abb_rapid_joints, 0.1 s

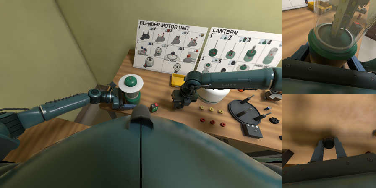R joints 81 48 -113 109 -107 64 -114, 392 -212 21, 0 0 -100, 1 -100 0, 29. L joints 38 43 -75 89 135 -29 86, 436 43 24, 17 -91 -38, -98 -18 0, 90. Torso joints 413. Base. Head 0 55. Camera 102 0 550, 57 0 -82, 0 -100 0
T_ROB_R: MoveAbsJ [80.8,48.2,-113.2,109.2,-107.1,64.4,-114.4], vmax, fine, tool0;
T_ROB_R: g_MoveTo 28.7;
T_ROB_L: MoveAbsJ [38.4,42.9,-74.6,88.7,134.9,-29.3,85.8], vmax, fine, tool0;
T_ROB_L: g_MoveTo 90.1;
Set_torso [412.8];
Set_base [0.0,0.0,0.0];
Set_head [0.0,55.0];

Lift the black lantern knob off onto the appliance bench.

T_ROB_R: MoveAbsJ [80.1,48.0,-113.4,108.7,-107.9,63.7,-114.2], vmax, fine, tool0;
T_ROB_R: g_MoveTo 0.2;
T_ROB_L: MoveAbsJ [38.3,42.8,-74.5,88.6,135.0,-29.4,85.7], vmax, fine, tool0;
T_ROB_L: g_MoveTo 80.2;
